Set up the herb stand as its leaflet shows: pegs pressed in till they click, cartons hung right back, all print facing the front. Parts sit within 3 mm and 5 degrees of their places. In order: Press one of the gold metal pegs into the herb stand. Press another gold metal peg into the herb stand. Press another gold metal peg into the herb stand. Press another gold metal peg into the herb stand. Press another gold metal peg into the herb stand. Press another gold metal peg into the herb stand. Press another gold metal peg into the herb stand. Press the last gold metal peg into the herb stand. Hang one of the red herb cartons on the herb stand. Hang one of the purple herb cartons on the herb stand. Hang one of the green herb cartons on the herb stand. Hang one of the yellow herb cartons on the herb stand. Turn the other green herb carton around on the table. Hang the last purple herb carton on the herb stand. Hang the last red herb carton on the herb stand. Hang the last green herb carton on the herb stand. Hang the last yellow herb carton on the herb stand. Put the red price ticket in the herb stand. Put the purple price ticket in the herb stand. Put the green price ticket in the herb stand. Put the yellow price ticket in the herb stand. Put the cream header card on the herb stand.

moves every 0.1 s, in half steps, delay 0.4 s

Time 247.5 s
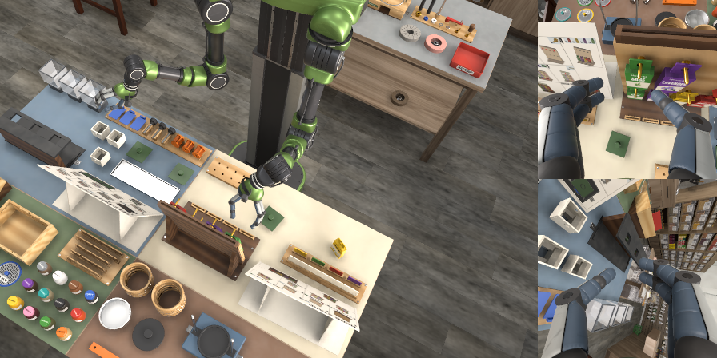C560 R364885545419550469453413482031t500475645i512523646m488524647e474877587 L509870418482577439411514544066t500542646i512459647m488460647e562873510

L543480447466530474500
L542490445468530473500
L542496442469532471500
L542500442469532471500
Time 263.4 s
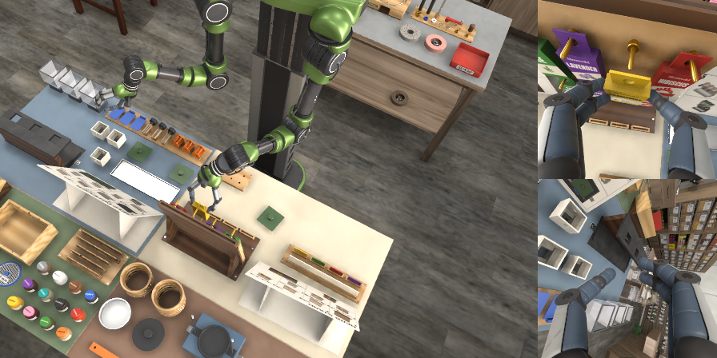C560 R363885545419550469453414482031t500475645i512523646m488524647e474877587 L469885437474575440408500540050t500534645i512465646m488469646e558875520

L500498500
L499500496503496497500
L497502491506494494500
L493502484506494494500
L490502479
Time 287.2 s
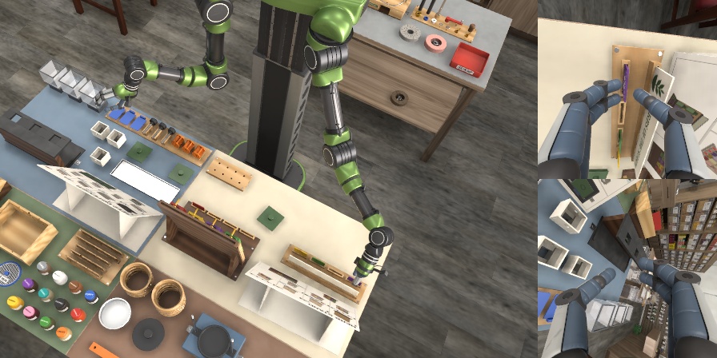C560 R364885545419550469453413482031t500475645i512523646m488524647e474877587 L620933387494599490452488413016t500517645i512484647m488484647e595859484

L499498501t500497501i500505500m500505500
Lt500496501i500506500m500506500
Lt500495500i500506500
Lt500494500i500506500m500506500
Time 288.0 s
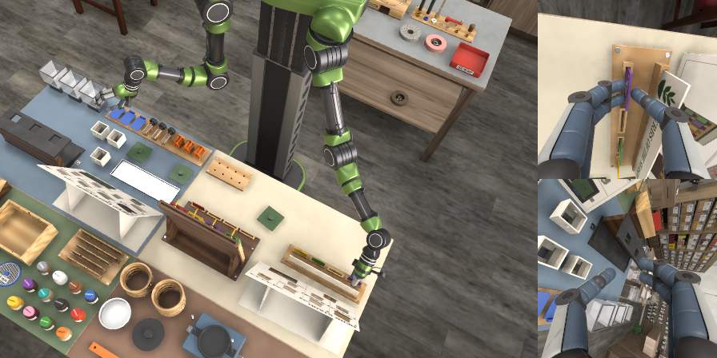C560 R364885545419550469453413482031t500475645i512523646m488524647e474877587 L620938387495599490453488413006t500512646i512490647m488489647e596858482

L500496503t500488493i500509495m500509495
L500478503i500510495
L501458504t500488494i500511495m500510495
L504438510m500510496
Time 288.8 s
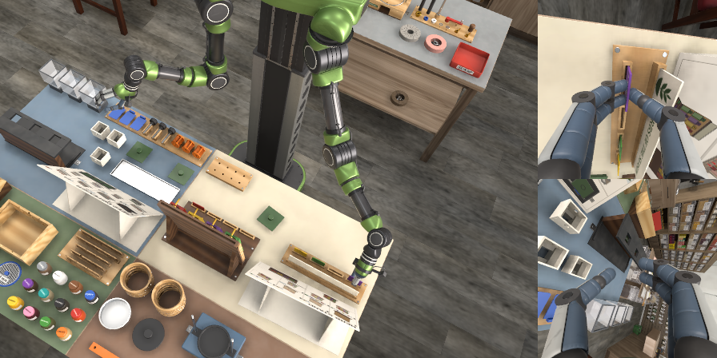C560 R364885544419550469453413482031t500475645i512523646m488524647e474877587 L620935387495599489453488413000t500508645i512493647m488493646e595859483

L522398543
L517424531
L508456520
hold
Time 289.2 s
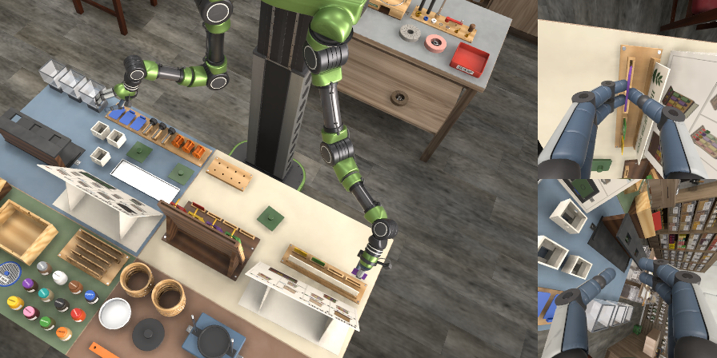C560 R364885545419550469453413482031t500475645i512523646m488524647e474877587 L622921391495599489453488413000t500508645i512493647m488493647e594862489

hold
hold
hold
B501497500
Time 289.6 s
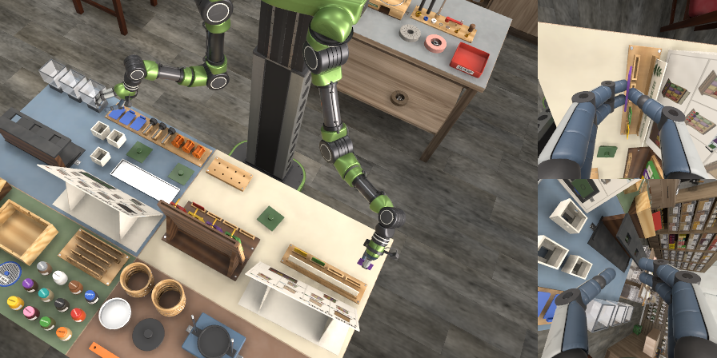C560 R364885545419550469453413482031t500475645i512523646m488524647e474877587 L624910396495599489453488413000t500508645i512493647m488493647e594864492

B504488500
B509475500
B514462501
B518452501
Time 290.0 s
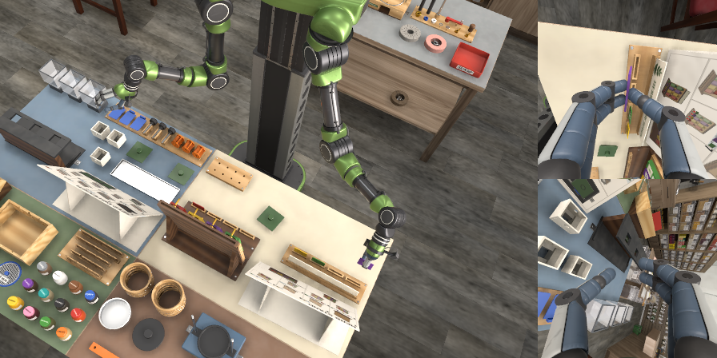C560 R364885544419550469453413482031t500475645i512523646m488524647e474877587 L624910396495599490453488413000t500508645i512493647m488493647e594864492

B520444501
B522439500
B522438500
B522441500
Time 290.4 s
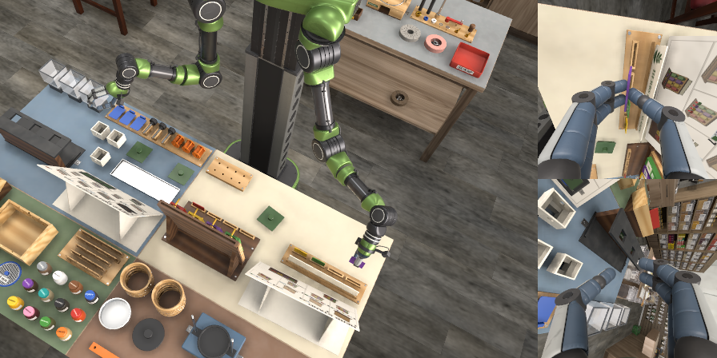C560 R353884546419550469454413482031t500475645i512523646m488524647e465877588 L614910398494599490453488413000t500508645i512493647m488493647e585864494

B519447501
B516455501
B512466501
B508479500
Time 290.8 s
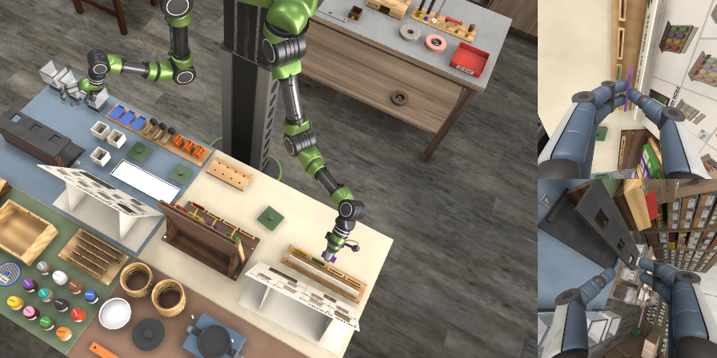C560 R326885550419550469453414482031t500475645i512523646m488524647e440877592 L587909402495599490453488412000t500508645i512493647m488493647e560864498

hold
hold
hold
Lt500490496m500511495
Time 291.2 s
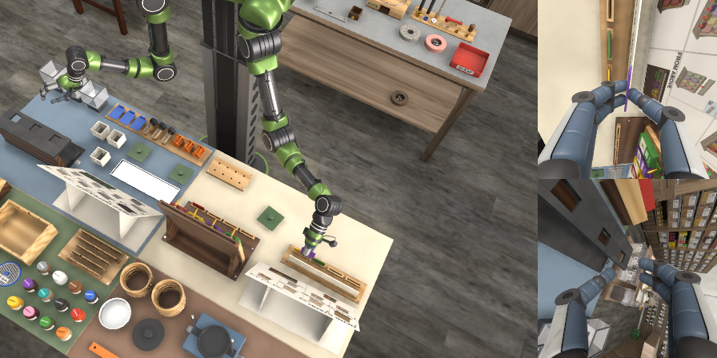C560 R307886553420550468453414482031t500475645i512523646m488524647e420877595 L569909405495599489453488412000t500508645i512493647m488493647e540864501

hold
hold
hold
hold
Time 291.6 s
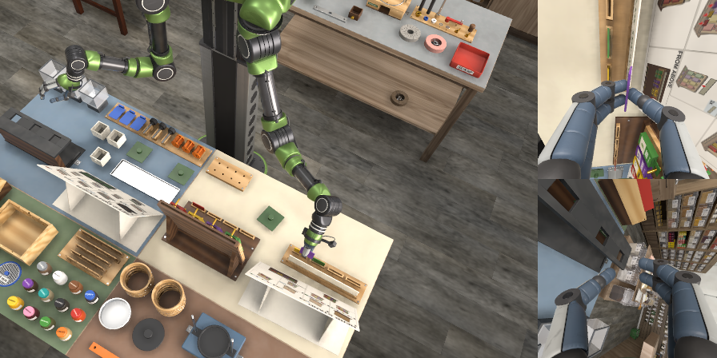C560 R308885553419550468454413482031t500475645i512523646m488524647e418877596 L569910405494599490453488412000t500508645i512493647m488493647e538864501

hold
L477504517503500500500
L446510533504500501500
L412514553507500502500
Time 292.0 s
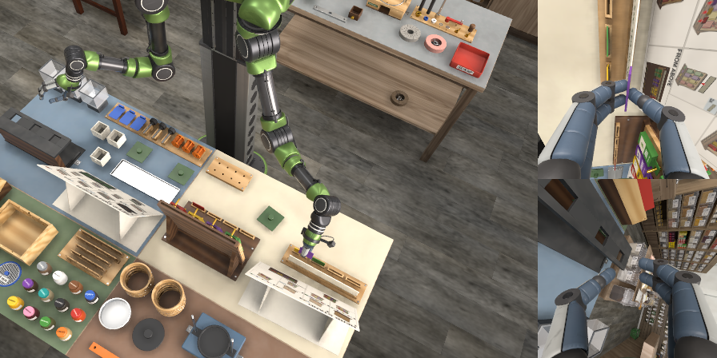C560 R307885553419550468453413482031t500475645i512523646m488524647e418877596 L568909405495599490453488412000t500508645i512493646m488493646e538864501

L393516565508500500500
L382516570510500502500
L380520575510500502500
L380522575511502503500
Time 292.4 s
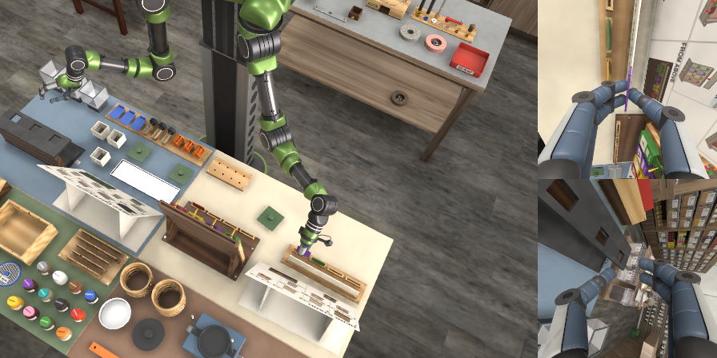C560 R308885553419550468453413482031t500475645i512523646m488524647e418877596 L564911407494599491453489412000t500508645i512493646m488493646e536865503

L383524575511502503500
L383524575511502503500
L380522575510500502500
L382520576510500502500
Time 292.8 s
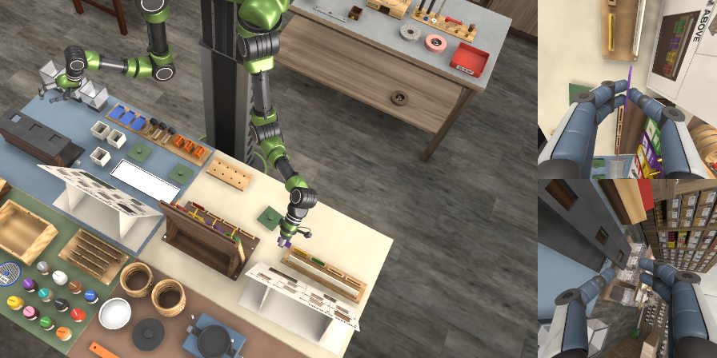C560 R307885553419550468453413482031t500475645i512523646m488524647e418877596 L546913418494600496453493412000t500508645i512493646m488493646e527871513

L382516576510500502500
L380516575508502503500
L382520570508502503500
L390534556510502502500
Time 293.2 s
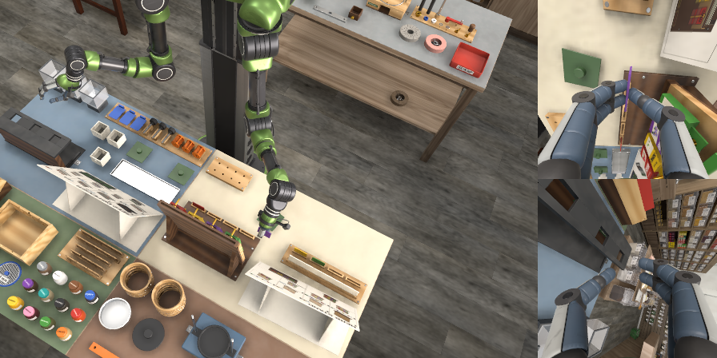C560 R307885553419550468453413482031t500475645i512523646m488524647e418877596 L527917429493600502453498412000t500508645i512493646m488493646e519875525

L405546540510502502500
L433556520508502500500
L460558508
L483546503503500500500
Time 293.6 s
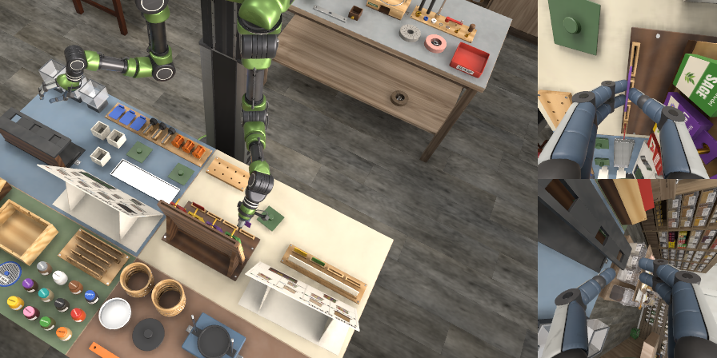C560 R307885553419550468453413482031t500475645i512523646m488524647e418877596 L507920440492599507452502412000t500508645i512493646m488493646e515877536

hold
hold
L501502501
hold
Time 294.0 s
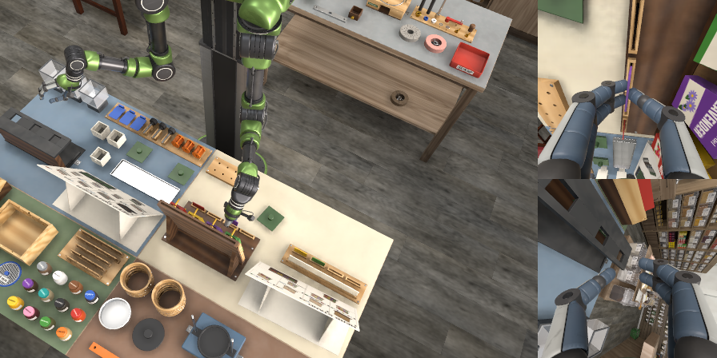C560 R307885553419550468453413482031t500475645i512523646m488524647e418877596 L497929443493599511451506413000t500508645i512493646m488493646e514877539

hold
hold
hold
hold
L500500503
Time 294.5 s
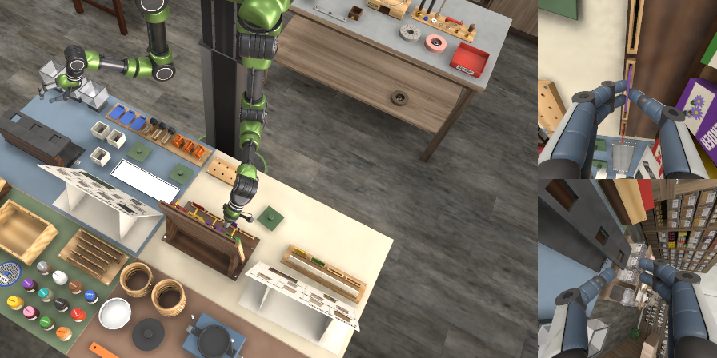C560 R307885553419550468453413482031t500475645i512523646m488524647e418877596 L496931443493599511452506413000t500508645i512493646m488493646e514877539

L500504503503500500500
L500510503
L501512501504498499500
L501512501501498499500
L501510501499500496500
L500510503494500491500
L496510504492500486500
L494510506490500484500
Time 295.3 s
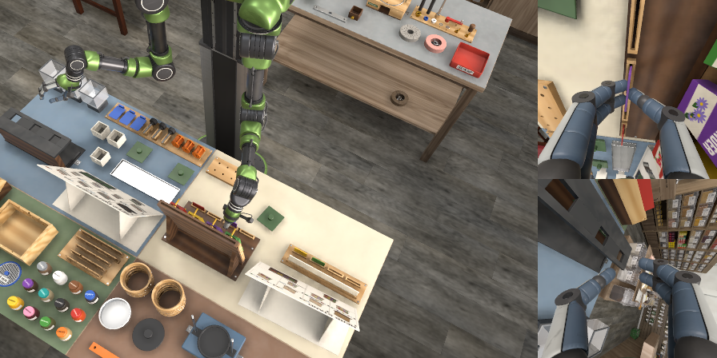C560 R307885553419550468453413482031t500475645i512523646m488524647e418877596 L496933444493599513452508413000t500508645i512493646m488493646e514877538

L494510506492500486500
L497512503
L499512501496500496500
L501510501
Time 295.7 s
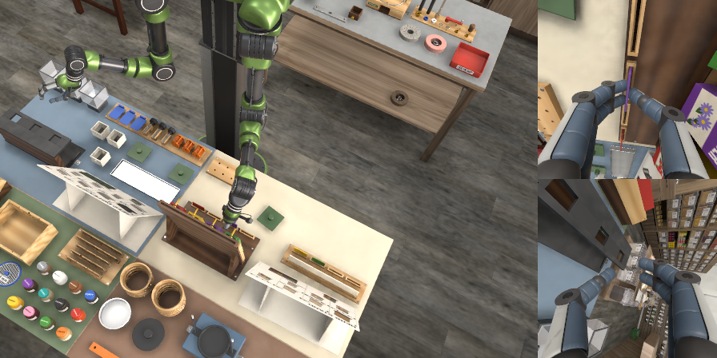C560 R307885553419550468453413482031t500475645i512523646m488524647e418877596 L496935444496599511453508412000t500508645i512493646m488493646e514877539

L501506501
hold
hold
hold
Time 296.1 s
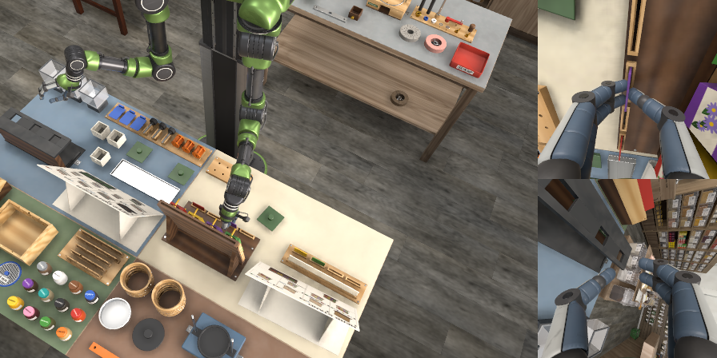C560 R307885553419550468453413482031t500475645i512523646m488524647e418877596 L495936444503600508453508412000t500508645i512493646m488493646e514877540

hold
L501500501
hold
hold
L501502501t500495498i500506497m500506497
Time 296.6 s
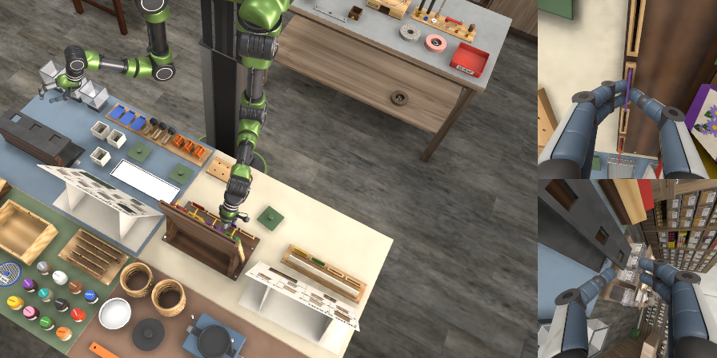C560 R307885553419550468453413482031t500475645i512523646m488524647e418877596 L495937444503600507453508412000t500508645i512493646m488493646e514877541

Lt500501500i500501500m500501500
Lt500502500i500498500m500498500
Lt500503500i500497500m500497500
Lt500503500i500496500m500496500
Lt500506500i500493500m500493500
L501498501
hold
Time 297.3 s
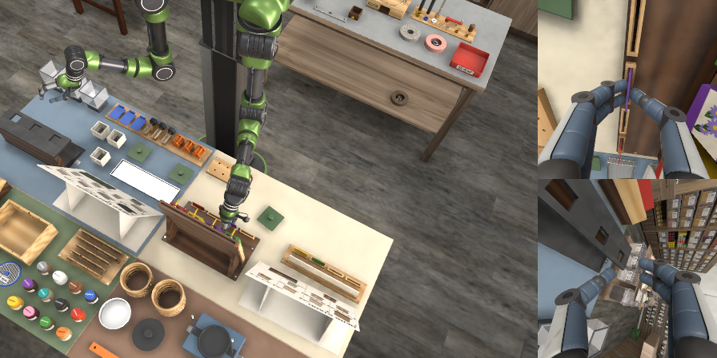C560 R307885553419550468453413482031t500475645i512523646m488524647e418877596 L495938444503600507453508412002t500510645i512492647m488492647e514877541

hold
Li500499500
L501490501
L501474501
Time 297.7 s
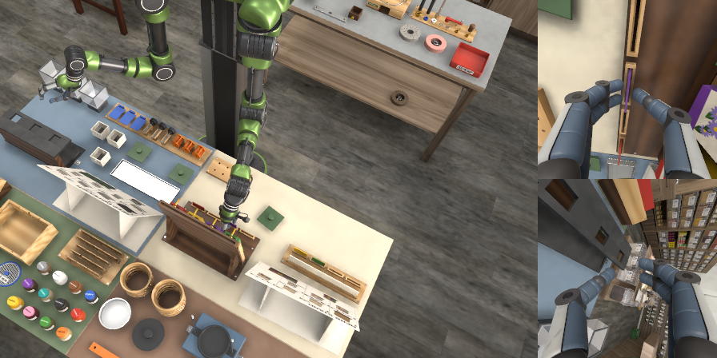C560 R307885553419550468453413482031t500475645i512523646m488524647e418877596 L495938444503600507453508412013t500516645i512486647m488485647e514877541

L507452502
L515430504497500500500
L542422498496500499500
L578430486492500497500
L611450468490502496500
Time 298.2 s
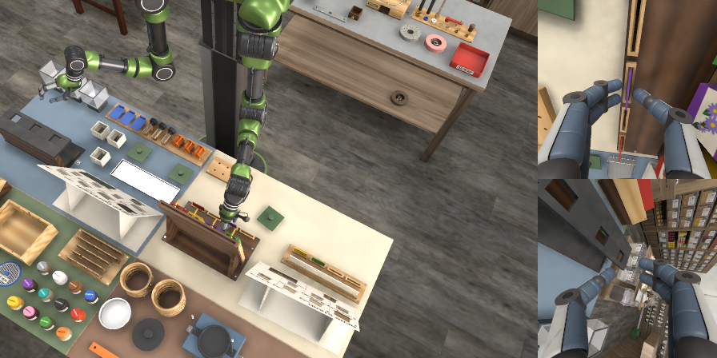C560 R307885553419550468453413482031t500475645i512523646m488524647e418877596 L495936444503600507453508412015t500517645i512484647m488484647e514877541

L629472452489502494500
L638486441489502494500
L641496438489500494500
L642498437489500494500
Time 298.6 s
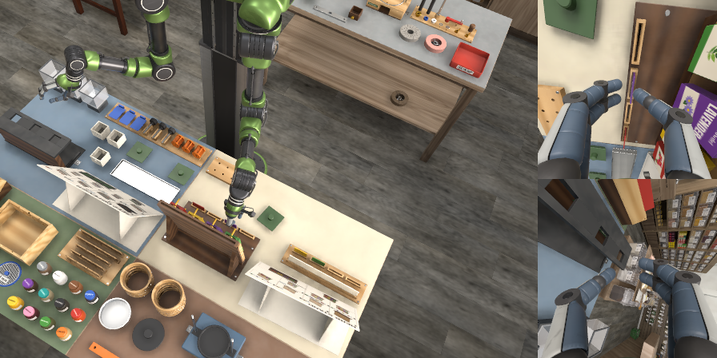C560 R307885553419550468453413482031t500475645i512523646m488524647e418877596 L503925443504600504453505412015t500517645i512484647m488484647e515877542

L641498438489500494500
L639496437487500493500
L639494437487502493500
L638492435487502493500
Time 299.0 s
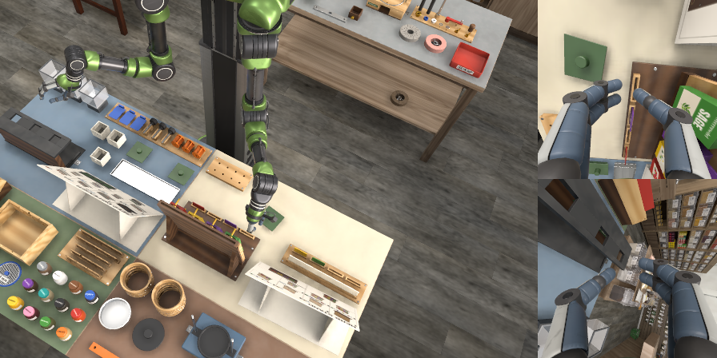C560 R307885553419550468453413482031t500475645i512523646m488524647e418877596 L524922434506600498452501412015t500517645i512484647m488484647e515877536

L638490435487502493500
L637492434486500494500
L637492434486500494500
L634500437486502494500
